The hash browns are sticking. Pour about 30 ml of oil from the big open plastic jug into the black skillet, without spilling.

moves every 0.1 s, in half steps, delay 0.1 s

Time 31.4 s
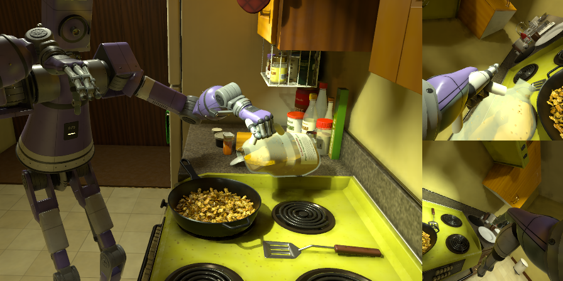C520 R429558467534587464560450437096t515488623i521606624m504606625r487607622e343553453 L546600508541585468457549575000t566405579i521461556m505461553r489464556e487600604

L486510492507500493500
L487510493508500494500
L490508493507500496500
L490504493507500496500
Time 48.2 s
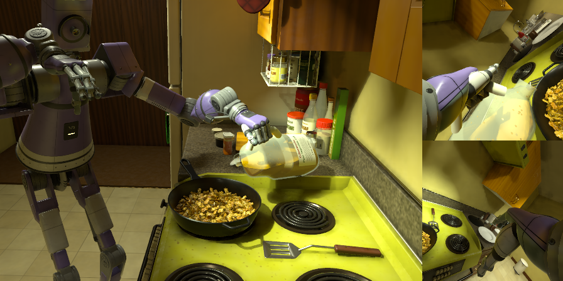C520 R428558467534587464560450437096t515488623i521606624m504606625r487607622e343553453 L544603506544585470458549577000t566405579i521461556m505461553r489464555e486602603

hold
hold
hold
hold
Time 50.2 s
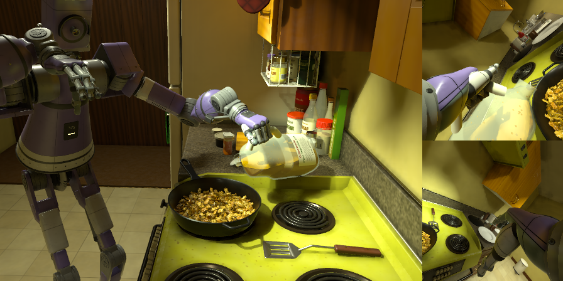C520 R428558467534587464560450437096t515488623i521606624m504606625r487607622e343553453 L544603506544585470458549577000t566405579i521461556m505461553r489464555e486602603

hold
hold
hold
hold
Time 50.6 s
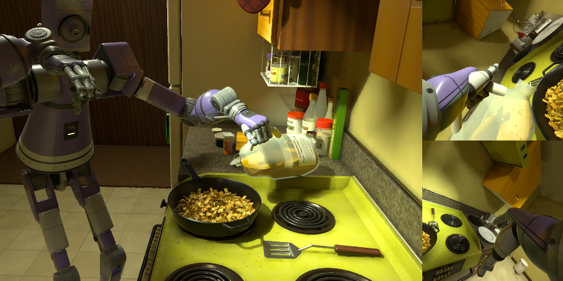C520 R428558467534587464560450437096t515488623i521606624m504606625r487607622e343553453 L544603506544585470458549577000t566405579i521461556m505461553r489464555e486602603

hold
hold
hold
hold
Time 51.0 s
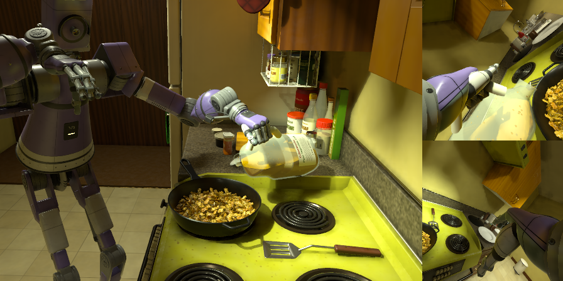C520 R428558467534587464560450437096t515488623i521606624m504606625r487607622e343553453 L544603506544585470458549577000t566405579i521461556m505461553r489464555e486602603

hold
hold
hold
hold
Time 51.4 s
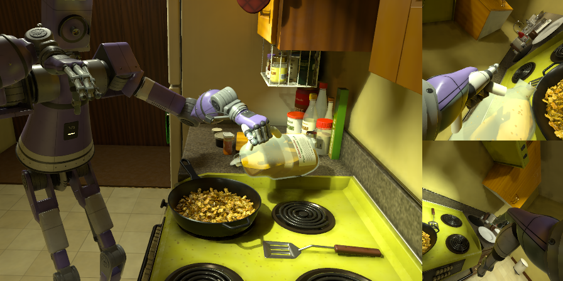C520 R428558467534587464560450437096t515488623i521606624m504606625r487607622e343553453 L544603506544585470458549577000t566405579i521461556m505461553r489464555e486602603

hold
hold
hold
hold
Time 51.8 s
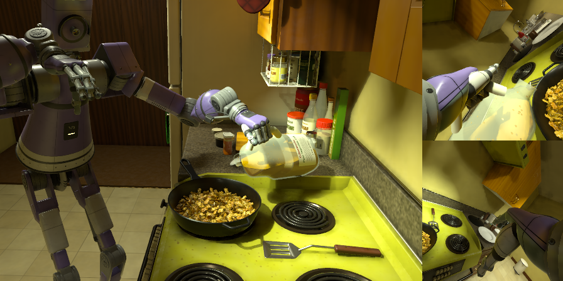C520 R428558467534587464560450437096t515488623i521606624m504606625r487607622e343553453 L544603506544585470458549577000t566405579i521461556m505461553r489464555e486602603

hold
hold
hold
hold
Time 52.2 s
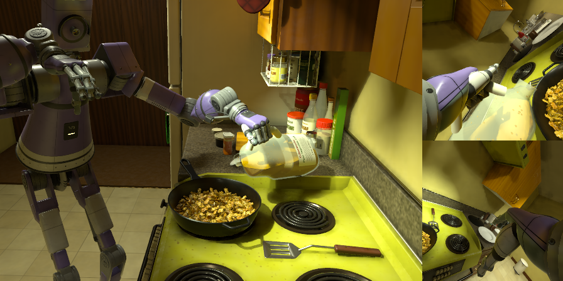C520 R428558467534587464560450437096t515488623i521606624m504606625r487607622e343553453 L544603506544585470458549577000t566405579i521461556m505461553r489464555e486602603

hold
hold
hold
hold
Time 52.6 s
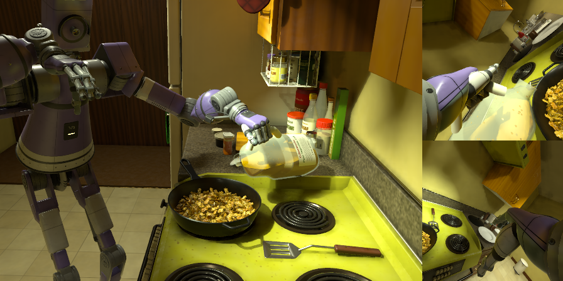C520 R428558467534587464560450437096t515488623i521606624m504606625r487607622e343553453 L544603506544585470458549577000t566405579i521461556m505461553r489464555e486602603

hold
hold
hold
hold
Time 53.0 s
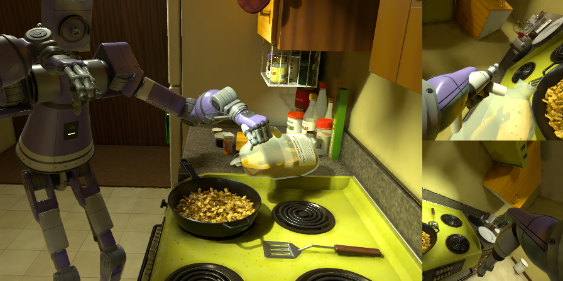C520 R428558467534587464560450437096t515488623i521606624m504606625r487607622e343553453 L544603506544585470458549577000t566405579i521461556m505461553r489464555e486602603

hold
hold
hold
hold
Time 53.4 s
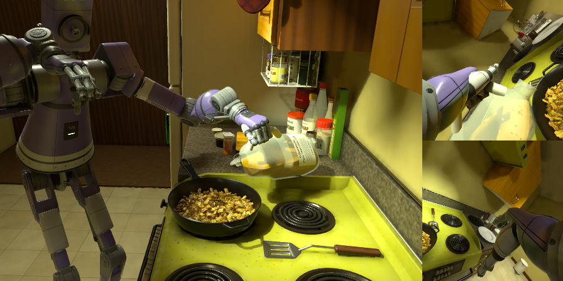C520 R428558467534587464560450437096t515488623i521606624m504606625r487607622e343553453 L544603506544585470458549577000t566405579i521461556m505461553r489464555e486602603

L509484508497500506500
L519470518493500510500
L529460525491500513500
L533458529488500516500
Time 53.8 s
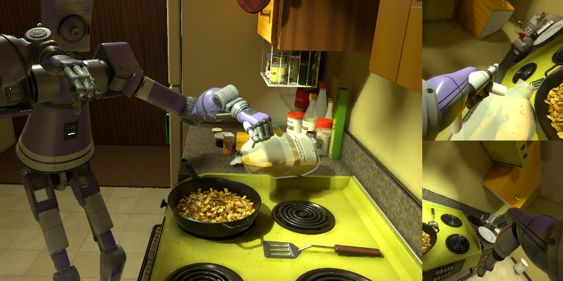C520 R428558467534587464560450437096t515488623i521606624m504606625r487607622e343553453 L545601507541585468457549575000t566405579i521461556m505461553r489464555e486600604

L536458531488500516500
L538458533488500519500
L529456525488500519500
L517450514485498519500
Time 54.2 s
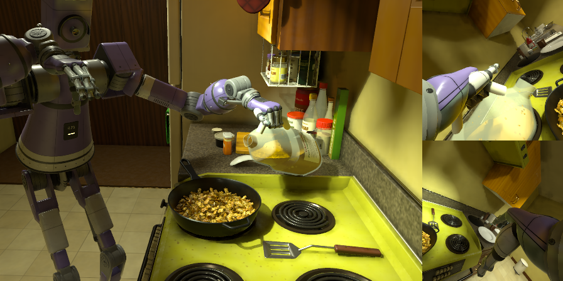C520 R428558467534587464559450437096t515488623i521606624m504606625r487607622e343553453 L552593512530586459450551570000t566405579i521461556m505461553r489464555e488596605

L507438501485494519500
L503426494486488517500
L501424493485484516500
L501428496488480513500
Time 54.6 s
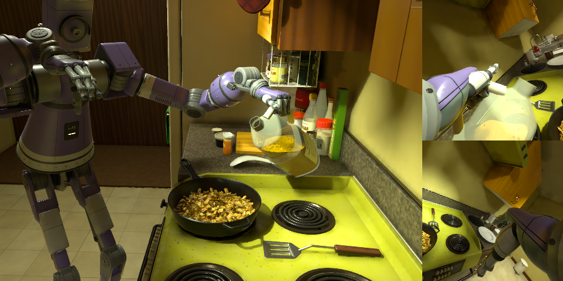C520 R429558467534587464560450437096t515488623i521606624m504606625r487607622e343553453 L555584513518584449439550561000t565404579i521461556m505461554r489464556e490592603

L500434503490478510500
L499446504492476509500
L499462504492476506500
L500468503492474506500
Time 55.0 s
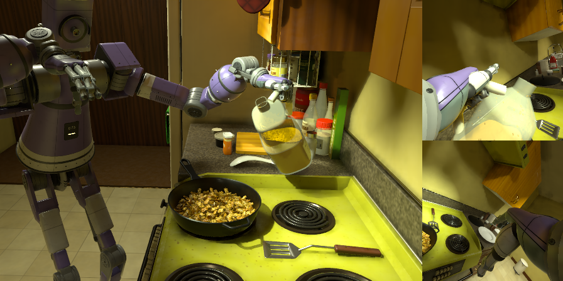C520 R429558467534587464560450437096t515488623i521606624m504606625r487607622e343553453 L556573512516578440424549543000t565404579i521461556m505461554r489464557e491591599

L500472503492474506500
L499474504492474506500
L499478507492474506500
L499478507490476507500
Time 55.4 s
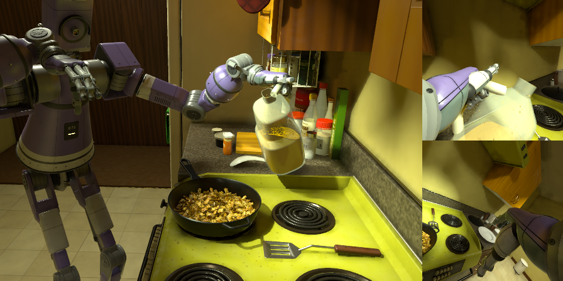C520 R429558467534587464560450437096t515488623i521606624m504606625r487607622e343553453 L557568512523571434414546519000t565404579i521461556m505461554r489464556e490594596

L497478506489478509500
L500488503485478510500i502498496m500498497r499497495
L499488504483480512500i502498501m500498503r499496500
L497488506482482513500i502494510m500494514r499493507
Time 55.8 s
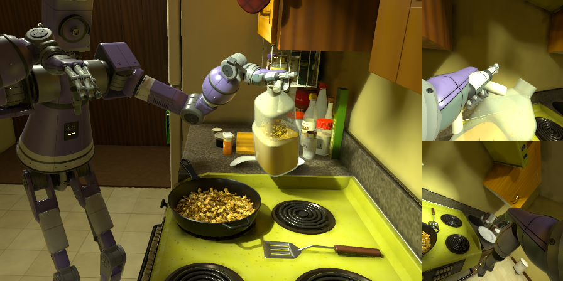C520 R429558467534587464560450437096t515488623i521606624m504606625r487607622e343553453 L558566513529564429409542501000t566404579i521462555m505461553r489464556e489597593

L496478510481484512500i502486523m500485528r499486521e498500490
L496480510479486513500i502489515m500490519r499490512e498502490
L499480510478488512500i501483522m499482525r499483521
L499480513476490511500i500491508m499491510r499491504
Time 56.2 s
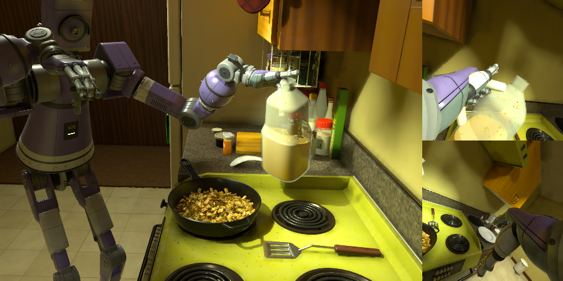C520 R429558467534587464559450437096t515488623i521606624m504606625r487607622e343553453 L558565513531554422406531484000t565404579i522454571m506453573r489457573e487600591

L493482513476490511500i500482515m499480521r500483513
L492478514475488506500m500485515r500487506
L490482510476488505500i501480516m502473523r499481513
L495484511476488502500i501487508m500479516r499486509
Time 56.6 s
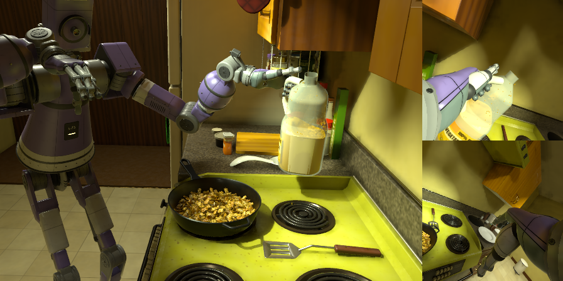C520 R429558467534587464560450437096t515488623i521606624m504606625r487607622e343553453 L559562515533542415406517472000t565404579i522436590m505440590r488442588e485603587

L498484511474488498500i502480508m501464518r498476513
L496486513476486497500i503488504m501468513r498483507
L495488511479482494500i504484504m501463508r497477506
L495488511481480491500i507490501m501471503r497482504
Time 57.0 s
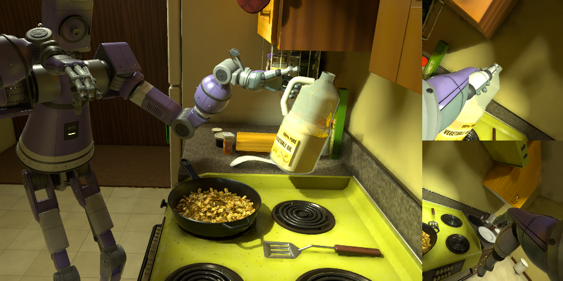C520 R429558467534587464560450437096t515488623i521606624m504606625r487607622e343553453 L559561517539527412408504460000t565404579i519408603m505418609r487418603e481608583

L496490513485480486500i507500502r498488504
L496492513490478485500i508509502m501485499r500498503
L499492513492476482500i508515502m501491498r501504501
L502492513497474480500i509519502m501494499r501506500e481516485
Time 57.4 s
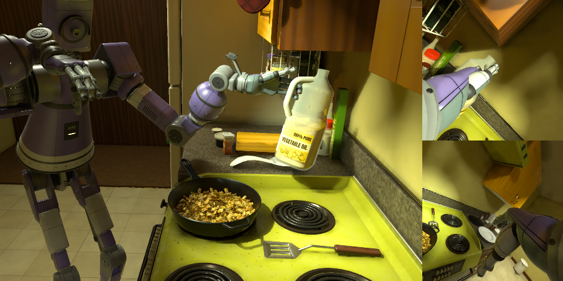C520 R429558467534587464560450437096t515488623i521606624m504606625r487607622e343553453 L560560520553512416415498447000t565404579i518393604m505399613r484403608e476613578

L506494514499474480500i509522501m500497499r501508500
L507492513502476480500i509524501m500497499r501508500
L507492513502476480500i508524499m500500499r501507499
L508490515501478482500i507524498m499499499r501506499
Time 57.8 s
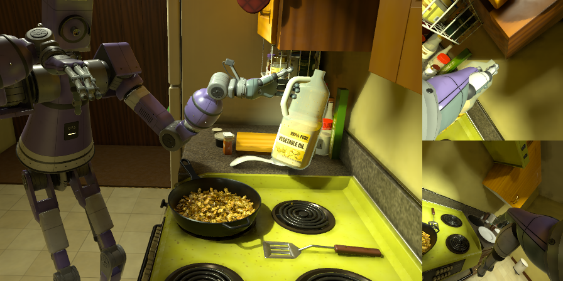C520 R429558467534587464560450437096t515488623i521606624m504606625r487607622e343553453 L562561524568502427427499432000t565404579i519401605m506408613r486412608e471616573

L506490514502482483500i507523497m498497500r501505499
L502490510504486487500i506522496m498494500r501503499
L499490504507492490500i506523494r500501499
Li505522493
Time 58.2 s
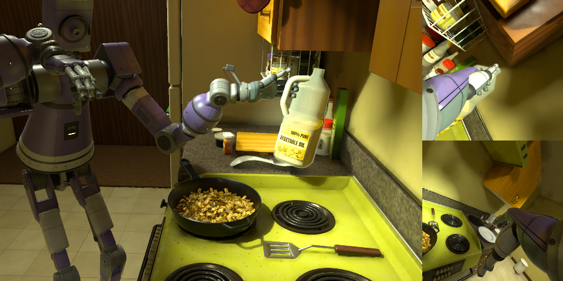C520 R429558467534587464560450437096t515488623i521606624m504606625r487607622e343553453 L565561527577495437437501423000t565404579i520411606m506419611r487422606e469617569

Li505521493m498487502
Li505521493
L497490500507500493500i505521493m497484502r499496501
Lm497482502r499495502
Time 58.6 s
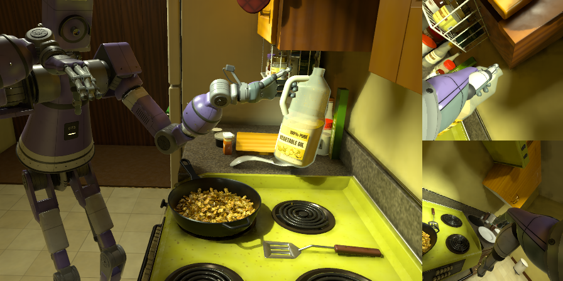C520 R429558467534587464560450437096t515488623i521606624m504606625r487607622e343553453 L565561527578495438437501422000t565404579i521416605m507422610r488425605e468617568

L496490502i505521493m497481502r499494502
Li505521492m496480502
Li505522492m496479502r498493501
Lm495477502r498493501
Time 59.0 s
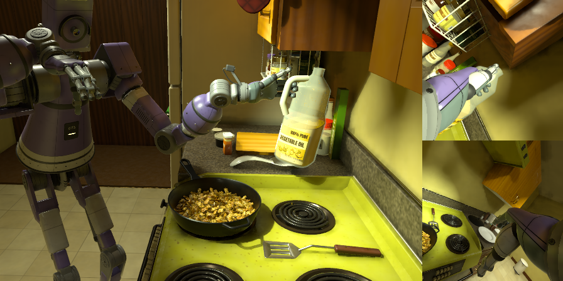C520 R429558467534587464560450437096t515488623i521606624m504606625r487607622e343553453 L565561527578495438438501422000t565404579i521416605m507422610r488424606e468617568

Lm495477502r498493501
Li505523492m494476501r498493501
Li505523491m494475501r498492501
Li505524491m494475500
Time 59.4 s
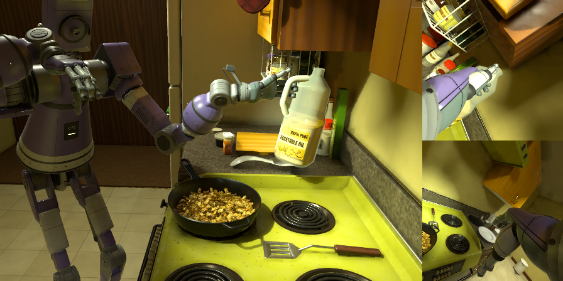C520 R429558467534587464560450437096t515488623i521606624m504606625r487607622e343553453 L565561527578495438438500422000t565404579i521416604m507421611r487423606e468617568

Lm493474500
Li504524491m493473500
Lm492473499r498493501
Lm492473499
